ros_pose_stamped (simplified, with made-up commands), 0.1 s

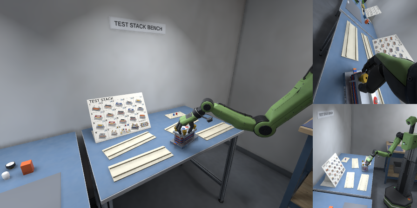R 633 -183 109, 9 -27 -96, 95 33 -1, 36, tips 15 21 125, 24 72 125, 7 72 125, -10 40 66. Base. Camera 539 613 559, 32 -89 -32, -94 -34 1
pose: {position: {x: 0.6328, y: -0.1832, z: 0.1088}, orientation: {x: 0.574, y: 0.806, z: -0.086, w: 0.115}}
gripper: {position: 0.0358}
thumb: {thumb_x: 0.0146, thumb_y: 0.0214, thumb_z: 0.1245}
index: {index_x: 0.0237, index_y: 0.0723, index_z: 0.1254}
middle: {middle_x: 0.0066, middle_y: 0.0722, middle_z: 0.1255}
ring: {ring_x: -0.0098, ring_y: 0.0405, ring_z: 0.0658}
base: {forward: 0.0000, left: 0.0000, turn_left: 0.000}

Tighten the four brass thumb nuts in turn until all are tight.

pose: {position: {x: 0.6329, y: -0.1843, z: 0.1107}, orientation: {x: 0.578, y: 0.803, z: -0.086, w: 0.115}}
gripper: {position: 0.0261}
thumb: {thumb_x: 0.0146, thumb_y: 0.0304, thumb_z: 0.1245}
index: {index_x: 0.0237, index_y: 0.0643, index_z: 0.1254}
middle: {middle_x: 0.0066, middle_y: 0.0632, middle_z: 0.1255}
ring: {ring_x: -0.0098, ring_y: 0.0408, ring_z: 0.0657}
